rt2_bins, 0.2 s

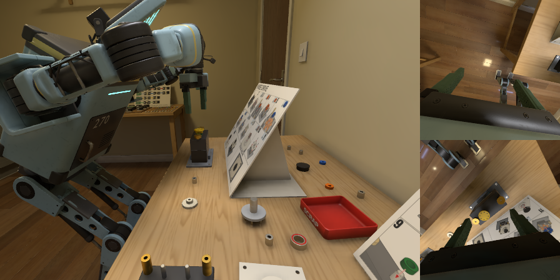R 477 -41 191, 0 -1 -100, 48 88 0, 85. L 447 363 248, 0 0 -100, 0 -100 0, 110. Base. Camera 570 -757 297, -6 95 -30, 100 5 -5

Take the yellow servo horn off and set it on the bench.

0 128 125 126 128 128 106 58 128 128 128 128 128 128 0 128 128 128
